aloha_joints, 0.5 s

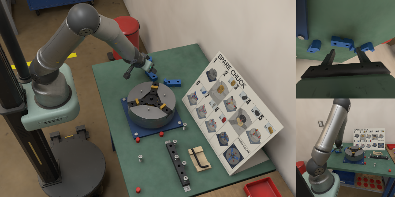R joints 44 32 45 134 -10 -5 146, 503 44 57, 47 32 -82, -58 82 -1, 69. Torso joints 539. Base. Camera 155 -967 1140, 21 59 -78, 95 -31 1
[0.764, 0.564, 0.783, 2.338, -0.182, -0.089, 2.551, 0.63, 0.539, 0.000, 0.000, 0.000]

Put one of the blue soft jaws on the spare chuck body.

[0.678, 0.676, 0.843, 2.010, -0.472, 0.634, 2.174, 0.47, 0.539, 0.000, 0.000, 0.000]
